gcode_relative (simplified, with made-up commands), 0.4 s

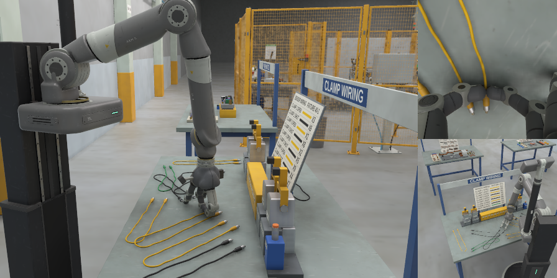R 441 212 855, -1 1 -100, -73 68 2, 0, tips 0 -15 157, 30 115 165, 0 8 159, -30 115 165. Base. Camera 933 -948 1409, -37 90 -22, 92 38 0

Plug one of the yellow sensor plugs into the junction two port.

G91 G1 X-0.1 Y1.1 Z5.5
